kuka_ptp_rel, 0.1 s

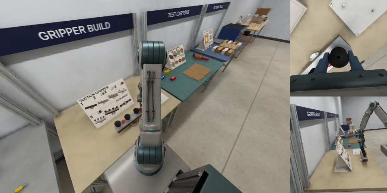R joints 45 32 7 124 -10 24 10, 384 -257 141, 0 0 -100, -64 -77 0, 46. Torso joints 615. Base. Camera -17 96 827, 51 -46 -73, -67 -74 0

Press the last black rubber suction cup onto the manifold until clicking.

GRIP(36.4)
